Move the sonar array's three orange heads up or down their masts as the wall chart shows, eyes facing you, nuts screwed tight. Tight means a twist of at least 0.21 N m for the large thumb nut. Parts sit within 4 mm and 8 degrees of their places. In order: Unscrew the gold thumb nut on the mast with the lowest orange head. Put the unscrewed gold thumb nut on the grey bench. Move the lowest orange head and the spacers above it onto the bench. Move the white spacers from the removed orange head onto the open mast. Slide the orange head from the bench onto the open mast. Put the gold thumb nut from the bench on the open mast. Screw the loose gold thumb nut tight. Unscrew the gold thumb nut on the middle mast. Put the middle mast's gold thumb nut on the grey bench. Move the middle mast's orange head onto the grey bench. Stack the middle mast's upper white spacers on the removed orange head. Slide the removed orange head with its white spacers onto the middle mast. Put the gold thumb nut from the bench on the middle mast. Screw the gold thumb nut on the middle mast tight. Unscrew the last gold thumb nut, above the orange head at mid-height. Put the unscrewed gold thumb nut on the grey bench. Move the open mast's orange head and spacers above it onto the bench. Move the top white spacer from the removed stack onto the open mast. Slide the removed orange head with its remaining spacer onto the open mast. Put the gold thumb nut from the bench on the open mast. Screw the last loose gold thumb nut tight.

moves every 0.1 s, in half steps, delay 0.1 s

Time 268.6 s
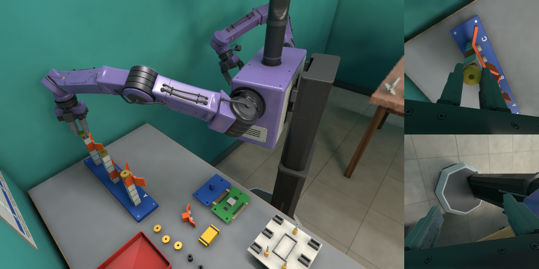C540 R540645520543587477567452444094e589575568 L376644430500600500599500514027e455580401

L504514502
L502514502500508500500
L500510500500546500500
L500510500500590500500
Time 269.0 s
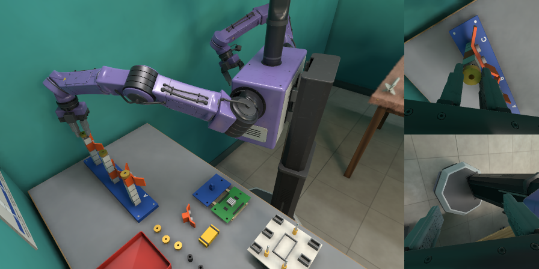C540 R540645520543587477567452444094e589575568 L377645430500600500599500513027e455580401

L500508498498622500500
L500502498498634500500e494514482
L500502498498636500500
L498502498498636500500
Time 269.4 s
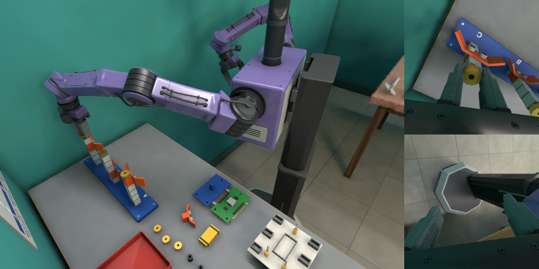C540 R540645520543587477567452444094e589575568 L377646431500600500588500453027e454581399

L498502498498634500500
L498502498500634500500
L496502498500636500500e493518487
L496502498498636500500
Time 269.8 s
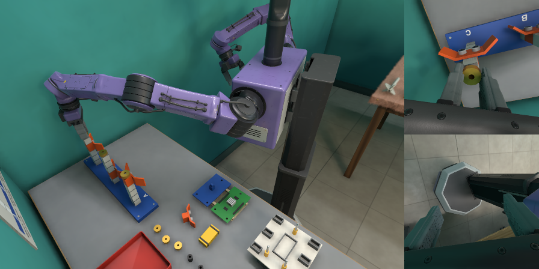C540 R540645520543587477567452444094e589575568 L377646430500600500526500403027e453583396

L496502498500636500500
L496502500500634500500
L496502500500634500500
L496502500500634500500e497518490
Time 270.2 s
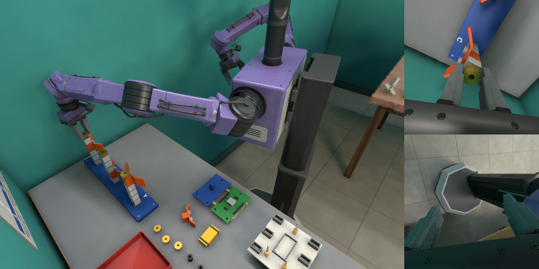C540 R540645520543587477567452444094e589575568 L377646430500600500447500415027e452586394

L496502500500636502500
L498502500500636502500
L498502500500636500500
L498502502500634500500e497518494
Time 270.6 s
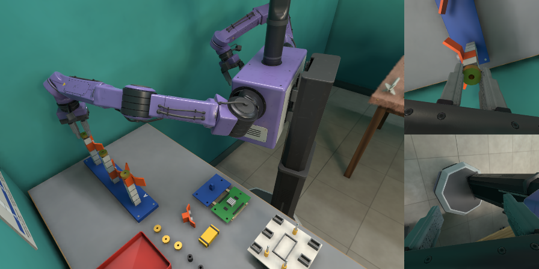C540 R540645520543587477567452444094e589575568 L377646430500600500402500481027e452588393

L498502502500636500500
L498502502500636500500
L500502502500636500500
L500502502500634500500
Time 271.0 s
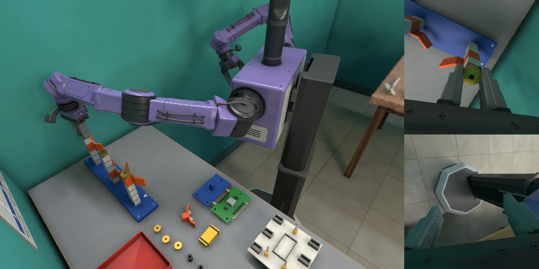C540 R540645520543587477567452444094e589575568 L377646430500600500419500559027e451591392

L500502500500634500500e497518490
L500502500500636500500
L500502500500636500500
L500502500500628500500
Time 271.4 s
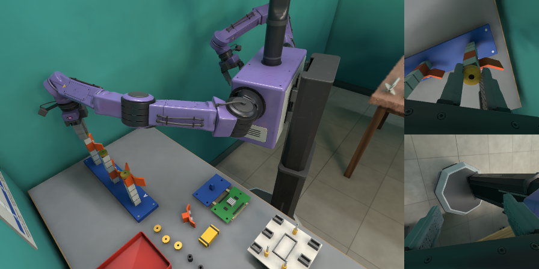C540 R540645520543587477567452444094e589575568 L376646430500600500487500599027e450594391

L500502500500590500500
hold
hold
L500502498500502500500
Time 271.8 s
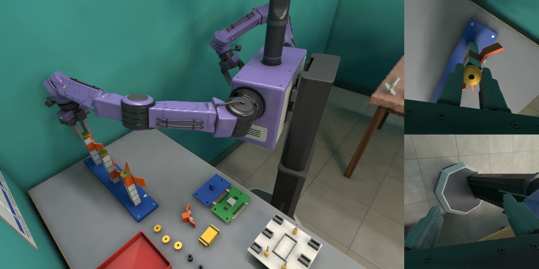C540 R540645520543587477567452444094e589575568 L376646430500600500545500589027e450595391

hold
hold
L500502498500454500511
L500502498500408500500e500496502
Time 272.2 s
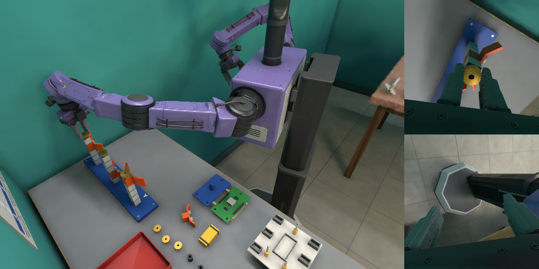C540 R540645520543587477567452444094e589575568 L376646430500600500546500589027e450595390

L500502500500372500500
L500500500500364500500
L500498502500364500500
L500498500500366500500
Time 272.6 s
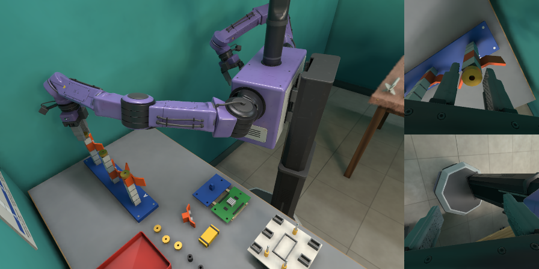C540 R540645520543587477567452444094e589575568 L376647430500600500485500599038e451594391

L502498500500366500500e502488502
L500498500500366500500
L500500500500364500500
L500500500500364500500
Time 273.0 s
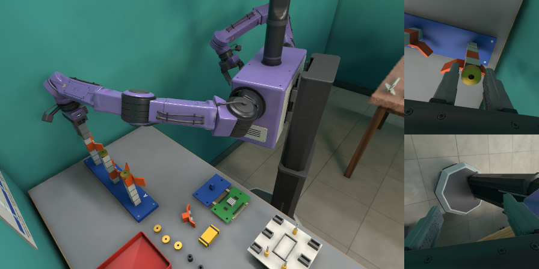C540 R540645520543587477567452444094e589575568 L377647430500600500418500557038e451591392

L500498500500364500500
L502498500500366500500e504488504
L500498500500366500500
L500500500500366500500
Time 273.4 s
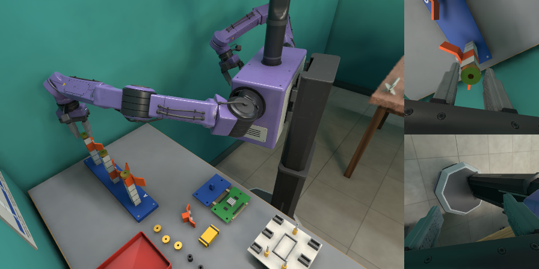C540 R540645520543587477567452444094e589575568 L376646430500600500402500478038e452588393

L500500500500364500500
L502500500500364500500e503488506
L502498500500364500500
L500498500500366500500
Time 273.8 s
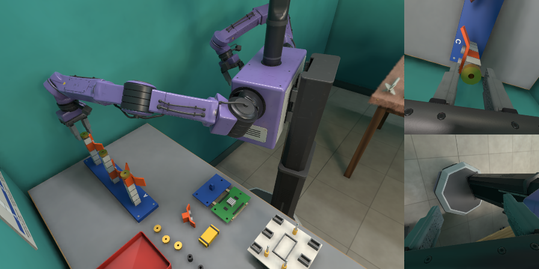C540 R540645520543587477567452444094e589575568 L376647430500600500449500414038e452586395

L500500500500366500500
L500500500500366500500
L500498500500364500500
L500498500500364500500e503492512
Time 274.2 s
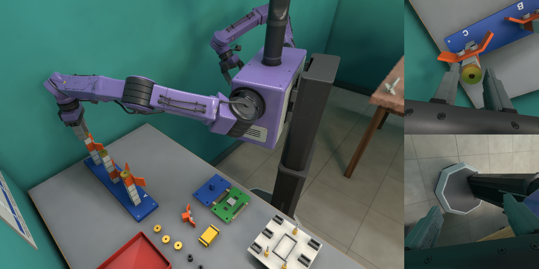C540 R540645520543587477567452444094e589575568 L376646430500600500528500404038e453584397

L500498500500364500500
L500500500500366500500
L500500500500366502500
L500500500500380502462
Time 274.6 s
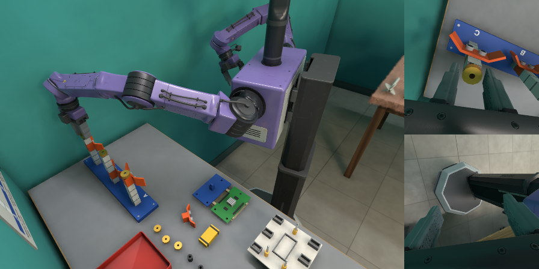C540 R540645520543587477567452444094e589575568 L376646430500600500589500455038e454582399

L502500500500456500500
L500498500500542500500e497506490
L498498500500608500500
L498498500500632500500
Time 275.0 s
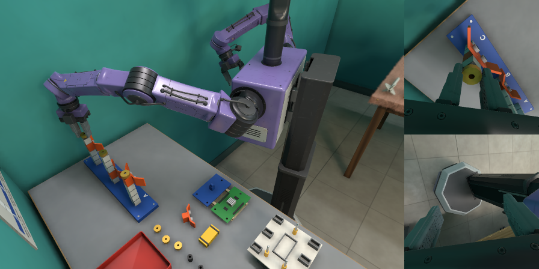C540 R540645520543587477567452444094e589575568 L377646430500600500600500490029e454581401

L498498500500638500500
L498498500500638500500
L498498500500636500500
L498498500500636500500e494516482
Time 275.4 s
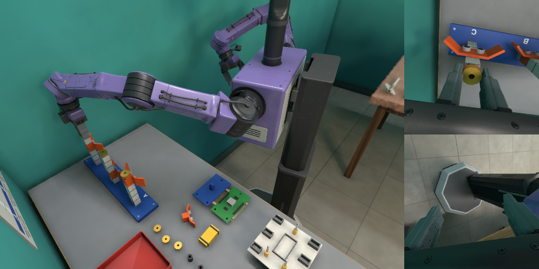C540 R540645520543587477567452444094e589575568 L377646430500600500563500422029e453583398

L498498500500638500500
L498498500500638500500
L498498500500638500500
L498498500500636500500
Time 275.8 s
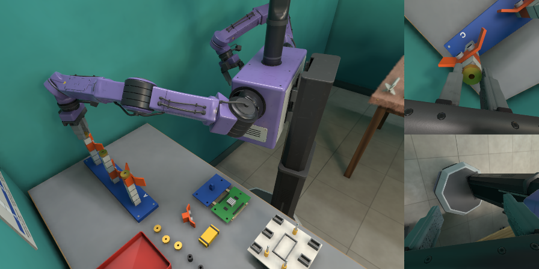C540 R540645520543587477567452444094e589575568 L377647430500600500486500401029e453585395

L498498500500636500500
L498498500500636500500e495518490
L498498500500638500500
L498498500500638500500
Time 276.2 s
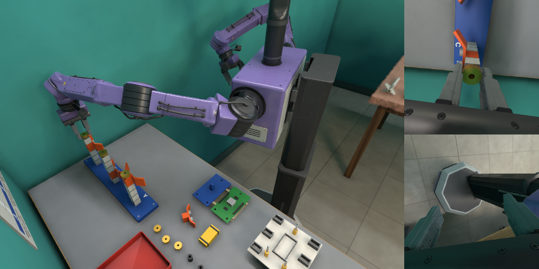C540 R540645520543587477567452444094e589575568 L377647430500600500418500442029e452587394

L498498500500638500500
L498500500500636500500
L498500500500636500500e497520490
L498500500500636500500
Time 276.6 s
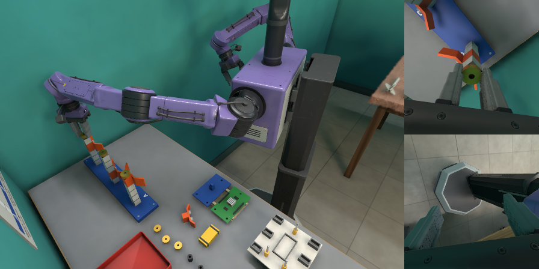C540 R540645520543587477567452444094e589575568 L377647430500600500402500521029e451590392

L498500500500638500500
L498500500500638500500
L498500500500638500500
L498500500500636500500
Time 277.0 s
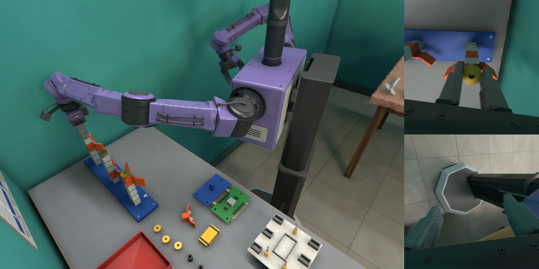C540 R540645520543587477567452444094e589575568 L377647430500600500448500586029e451592391

L498500500500636500500e496520496
L498500500500630500500
L498500500500592500500
L498498500500548500500
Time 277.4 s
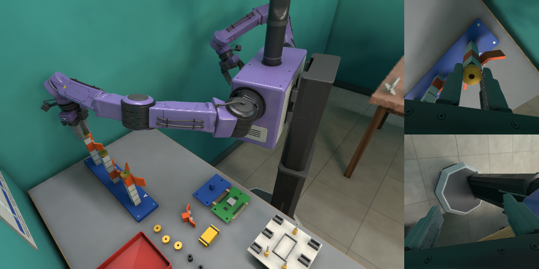C540 R540645520543587477567452444094e589575568 L377647430500600500526500596029e450595390

hold
hold
hold
L498498500500456500510
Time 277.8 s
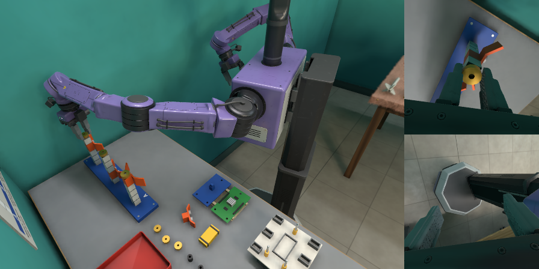C540 R540645520543587477567452444094e589575568 L377647430500600500546500589029e450596390

L498498500500410500509
L498500500500374500500
L500500498500366500500
L502500498500364500500e502490500
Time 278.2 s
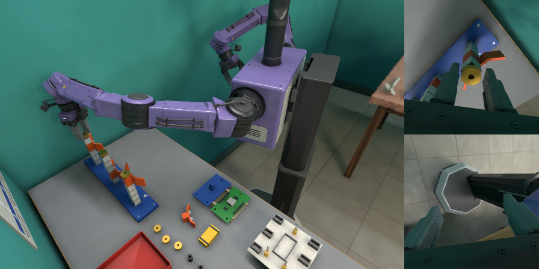C540 R540645520543587477567452444094e589575568 L376647430500600500506500600038e450594391

L502498500500366500500
L500500500500366500500
L500500500500366500500
L500500500498364500500
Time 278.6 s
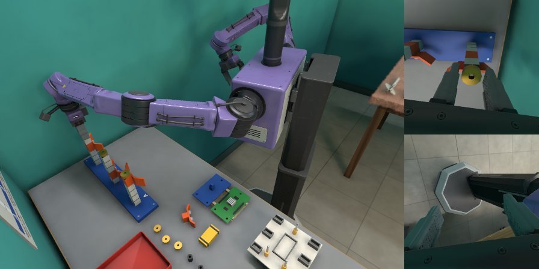C540 R540645520543587477567452444094e590575568 L376647430500600500431500572038e451592391

L500498500500364500500e503488506
L500498500500364500500
L500500500500366500500
L500500500500366500500
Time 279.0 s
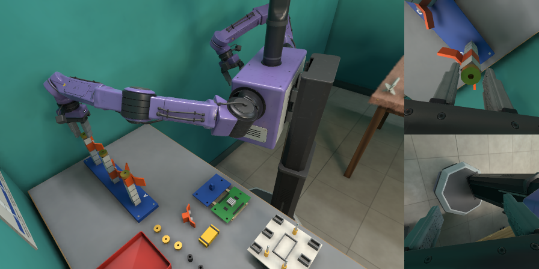C540 R540645520543587477567452444094e589575568 L376647430500600500400500499038e451589392

L500500500500364500500e503488508
L500498500500364500500
L502500500500364500500
L500500500500366500500
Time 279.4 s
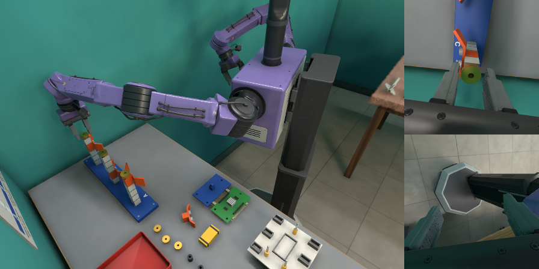C540 R540645520543587477567452444094e589575568 L376647430500600500433500426038e452587394

L500498500500366500500
L500498500500366500500e505492508
L500498500500364500500
L502500500500364500500
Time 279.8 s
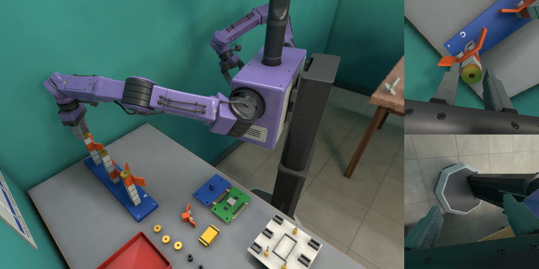C540 R540645520543587477567452444094e589575568 L376647430500600499508499400038e453584396

L500500500500364500500
L500500500500366502500
L500500500500366502500
L502500500500366502500
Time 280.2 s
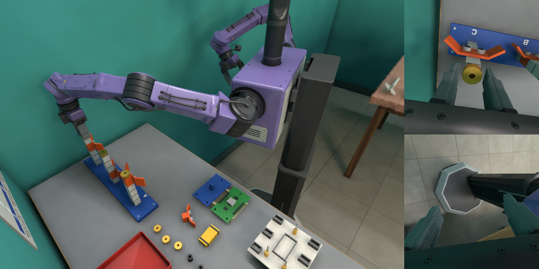C540 R540645520543587477567452444094e589575568 L376647430500600500578500438038e453583399

L502500500500380500462e503494510
L500500500500456500500
L500500500500544500500
L498500498500608500500
